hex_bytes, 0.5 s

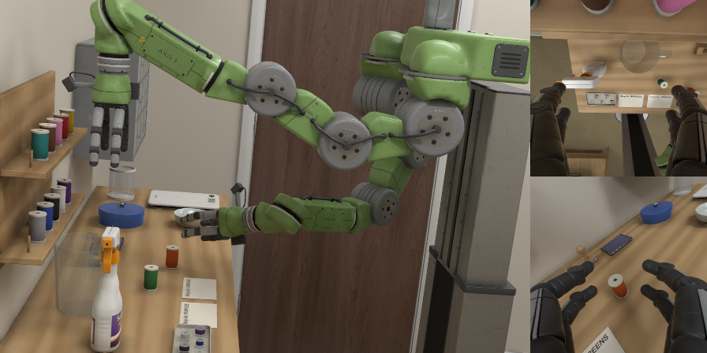R -115 539 1787, -82 35 46, 56 28 78, 59, tips 18 -38 147, 18 37 146, -18 37 146, -18 -38 146. L -265 300 1440, 0 100 0, -7 0 100, 126, tips 18 74 147, 18 -74 147, -18 -74 147, -18 74 147. Camera 645, 2 22 98, 100 -9 0

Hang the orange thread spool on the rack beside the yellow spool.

69F85C874A8C85B4A78758008008008008008008008008008008008007FE804800800800800000800800800800800800800800800800800800
